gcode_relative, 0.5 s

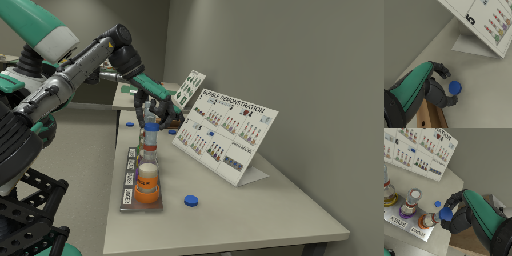R 454 -205 1033, -2 1 -100, 100 0 -2, 33, tips 14 22 124, 24 70 125, 5 71 125, -10 43 56, -22 42 51. L 627 383 839, 0 0 -100, -98 18 0, 56, tips 15 -11 124, 24 -82 125, 6 -82 125, -10 -40 66, -21 -39 60. Base. Camera 385 -835 1231, 26 92 -30, 96 -24 12

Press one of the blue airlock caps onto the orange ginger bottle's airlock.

T1 G91 G1 X0.0 Y0.3 Z-12.9 A0.0 B0.0 C0.0 S17.3
